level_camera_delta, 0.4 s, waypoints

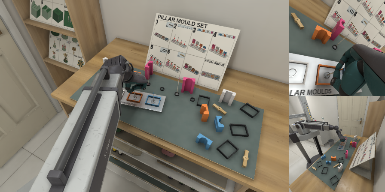R -63 637 614, -8 99 -6, 68 10 73, 0, tips 17 39 103, 20 52 102, 6 33 78, -9 30 70, -18 31 62. Base. Camera 710, -2 74 67, 100 3 0

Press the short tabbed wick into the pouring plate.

R500495500t501503499i500499499m500500500r500500499l501500501 B500500500
